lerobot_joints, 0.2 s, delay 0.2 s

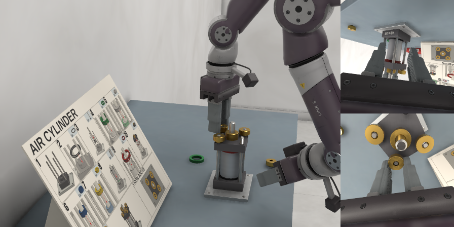R joints -19 52 25 65 0 38 33, 522 -33 142, 0 0 -100, 26 97 0, 25. L joints -3 49 63 97 -27 -80 -15, 367 73 88, 66 -48 -57, 59 81 0, 42. Torso joints 885. Base. Camera 173 1162 633, 34 -87 -35, -93 -37 1
{"right_j1.pos": -18.6, "right_j2.pos": 52.2, "right_j3.pos": 24.6, "right_j4.pos": 64.7, "right_j5.pos": 0.3, "right_j6.pos": 38.1, "right_j7.pos": 33.5, "right_grip.pos": 26, "left_j1.pos": -3.1, "left_j2.pos": 48.9, "left_j3.pos": 62.6, "left_j4.pos": 96.7, "left_j5.pos": -27.0, "left_j6.pos": -79.7, "left_j7.pos": -15.1, "left_grip.pos": 44, "t1.pos": 884.6, "forward.pos": 0.0, "left.pos": 0.0, "turn_left.pos": 0.0}

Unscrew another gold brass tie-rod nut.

{"right_j1.pos": -19.2, "right_j2.pos": 52.7, "right_j3.pos": 24.4, "right_j4.pos": 64.1, "right_j5.pos": 0.4, "right_j6.pos": 38.5, "right_j7.pos": 3.7, "right_grip.pos": 37, "left_j1.pos": -3.2, "left_j2.pos": 48.9, "left_j3.pos": 62.6, "left_j4.pos": 96.7, "left_j5.pos": -27.0, "left_j6.pos": -79.7, "left_j7.pos": -15.1, "left_grip.pos": 44, "t1.pos": 884.6, "forward.pos": -0.1, "left.pos": 0.0, "turn_left.pos": 0.0}
